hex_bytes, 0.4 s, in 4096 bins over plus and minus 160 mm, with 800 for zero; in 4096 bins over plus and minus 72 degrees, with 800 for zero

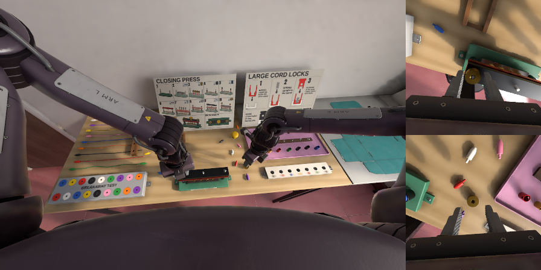R 219 619 263, 0 100 -1, 77 0 64, 44. L -90 565 184, 0 100 0, 95 0 31, 36. Base. Head -2 56. Camera 689, 0 83 55, 100 0 0

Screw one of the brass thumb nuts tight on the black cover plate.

8008008008008008009A67FE80180A80B7FC2AEAC6800800800800800
